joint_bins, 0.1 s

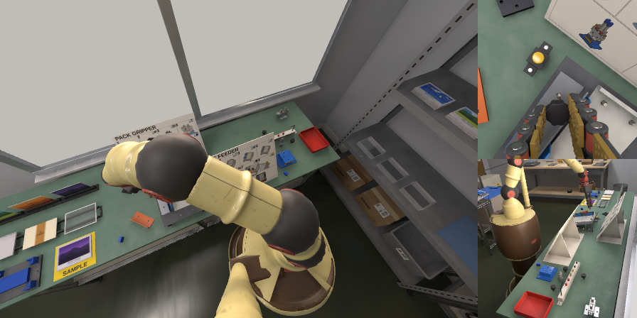R joints -63 25 31 80 -15 37 -160, 367 574 169, 20 5 -98, 80 -59 13, 26. Torso joints 263. Base. Camera 39 192 955, 47 -7 -88, -13 -99 1

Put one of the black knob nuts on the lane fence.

128 130 129 127 128 127 128 33 128 128 128 128
